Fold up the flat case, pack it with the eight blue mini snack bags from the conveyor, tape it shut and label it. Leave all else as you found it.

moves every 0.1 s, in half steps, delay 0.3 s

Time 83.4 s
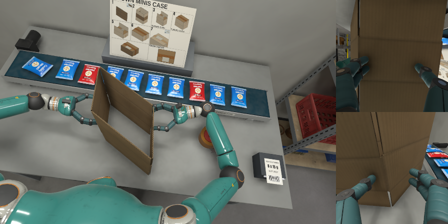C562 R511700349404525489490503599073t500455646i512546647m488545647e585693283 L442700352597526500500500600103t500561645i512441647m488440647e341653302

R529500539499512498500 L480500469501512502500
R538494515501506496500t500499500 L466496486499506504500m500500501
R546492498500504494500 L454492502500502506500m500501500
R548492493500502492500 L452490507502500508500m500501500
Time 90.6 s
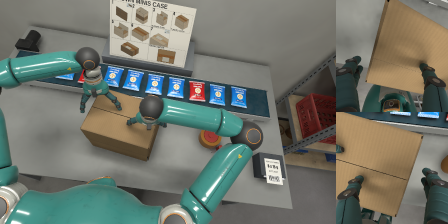C562 R501683332496597523600503507126t500427646i512574647m488574647e575633302 L453683346504597478600498507126t500571647i512425646m488426647e383628328

R522416489t500509499i500489499m500490499 L474426519499502503500t500491499i500510499m500511499e502466487
R539402484501498497500t500508499i500489499m500490499 L464408524t500492499i500510499m500510499
R549432482511474494500t500507500i500489500m500489500 L458408526496484499500t500493500i500503500m500504500
R553478490520450491500t500506500i500488500m500488500 L458424526492464496500t500494500i500505500m500504500
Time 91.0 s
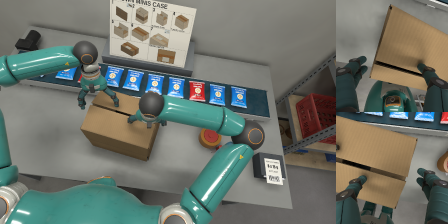C562 R501675331497597523600502505109t500436646i512562647m488562647e575630301 L451677348503597477600498506110t500565646i512438647m488438647e383626327

R546518498526436488500t500506500i500487500m500488500 L467454521489446493500t500501501m500504500
R541540504529428485500t500507500i500488500m500488500e560526431 L481478514487434492500t500490502i500513501m500514501
R540552506532428482500t500509500i500495500m500489500 L491492511485428492500t500498500i500502500m500501500
R544554507533428479500t500510500i500495500m500495500 L493492511484426490500t500494500i500505500m500504500
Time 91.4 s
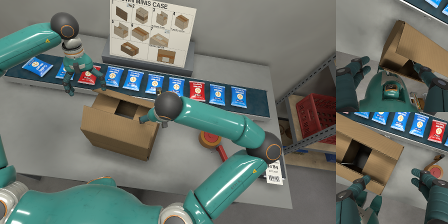C562 R513665328493593535593493536085t500444646i512546646m488547647e586628288 L442658354512596474595496530094t500557646i512445647m488446646e379619323

R550556505531428473500t500510500i500496500m500495500 L492492509484428490500t500502498i500496499m500495499e456498474
R552556507530432470500t500510500i500496500 L490492509484430490500t500501499m500496500
R541544504522450476500t500499500i500499500m500499500e526522431 L494492506489448493500
R530530503514468483500t500507500i500492499m500492499e518530459 L495496506492466496500
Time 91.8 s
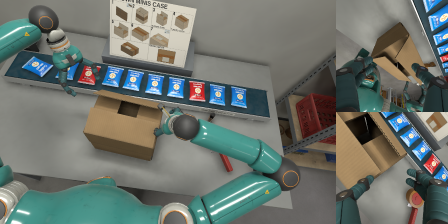C562 R520674330485586549565471571069t500453645i512539646m488539647e595632274 L441656356530592475571496571084t500552646i512451647m488451647e373620320

R525526505508478487500t500514498i500485498m500485498e514524471 L498500507494474495500
R523520505510480486500t500521496i500483497m500483497e509510470 L497500505494476495500
R521516502510478486500t500499501i500505501m500506501e504498467 L496496501495478497500
R521518500508478487500t500491502e503486463 L498494501495476497500
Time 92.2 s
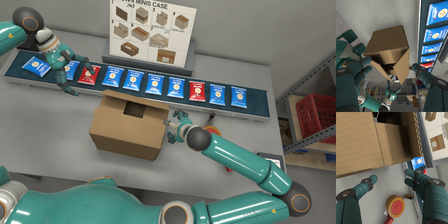C562 R529683331481581555530451582049t500464645i512531646m488530646e602638257 L440655358544588482539500592089t500554645i512448646m488447647e365620315

R540530502512464477500 L497496503492462494500
R563546501516446465500m500505500 L494494506489446493500
R577550497514438458500 L493494504489450493500
R582548495509436455500 L497496503492464494500
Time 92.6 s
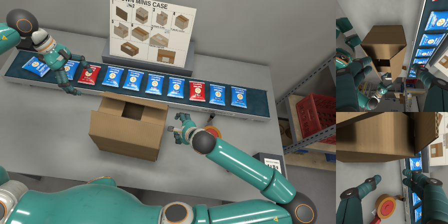C562 R534687331480580557511444582050t500466645i512533646m488533647e603637252 L440654358548587487523502597089t500554645i512447646m488447647e363619313

R580544496503438457500 L499500504497480497500
R577540492499440458500 L501500504500492500500
R574536489496442461500 L500500500
R575532485490442461500
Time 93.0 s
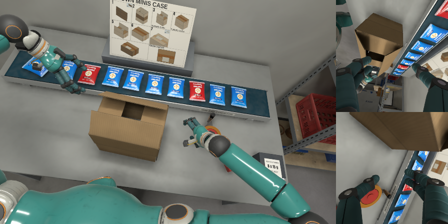C562 R551697330480581555457443570055t500463645i512535647m488536647e600626239 L439653360555584498491509599089t500554645i512447646m488447647e357619308

R576528480486440462500
R581526477482434462500
R584524474478432463500
R579520471473432469500
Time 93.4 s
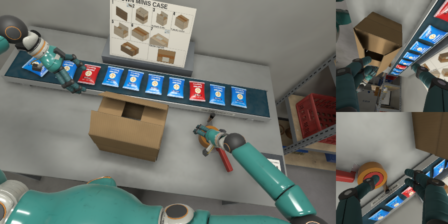C562 R567705327483589542418464544055t500463645i512536647m488536646e599624238 L439653360555584499489508599089t500554645i512447646m488447647e356619307

R574516468472436471500
R557510474476450478500
R538506482483464485500
R520504491491482492500
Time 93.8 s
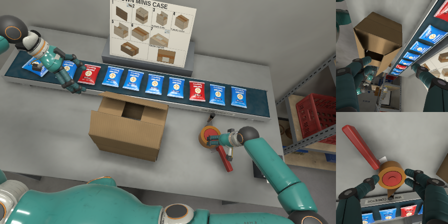C562 R587710320493599516400494496055t500463645i512536647m488536646e601628241 L439653360555584499489508599089t500554645i512447646m488447647e356619307

R506502498499494496500
hold
hold
R513522500500490500500
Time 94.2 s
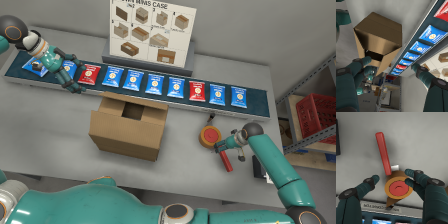C562 R593711317498600507402499480055t500463645i512536647m488536646e601630242 L439653360555584499489508599089t500554645i512447646m488447647e356619307

R523546501500480500500
R523566499500482500500
R513574500500488500500
R506566500
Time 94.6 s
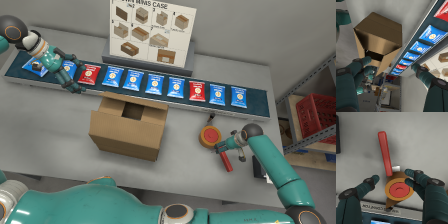C562 R595716317498600507404500472055t500463645i512536647m488536646e602632243 L438653360555584499489508599089t500554645i512447646m488447647e356619307

R502550499
R500528500
hold
hold
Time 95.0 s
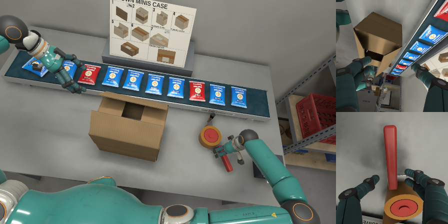C562 R597730317497600507406500467055t500463645i512536647m488536646e604639246 L439653360555584499489508599089t500554645i512447646m488447647e356619307

hold
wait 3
Re503510495
hold
Re503514491
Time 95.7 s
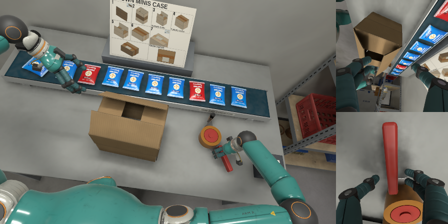C562 R597731317498600507405500467055t500463645i512536647m488536646e604639247 L439653360555584499489508599089t500554645i512447646m488447647e356619307

hold
Re504518492
Re505524490
Re507532487
